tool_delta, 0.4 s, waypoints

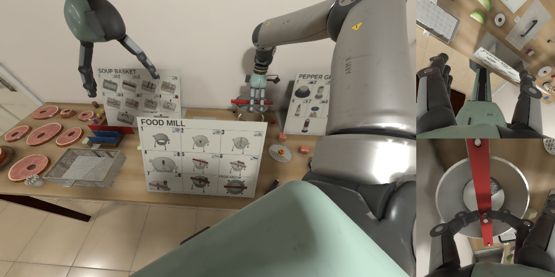R 230 433 612, -1 100 -9, -7 -9 -99, 12, tips 0 -19 130, 23 103 129, 0 11 131, -23 102 130. L -210 172 337, 0 100 0, 89 0 45, 126, tips 0 76 145, 23 -74 147, 0 -74 147, -23 -74 147. Base. Camera 567, 0 77 64, 100 0 0

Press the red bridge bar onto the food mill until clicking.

R500501501500500500488t500502499i500494505m500498499r500493506 L500500500 B500500500
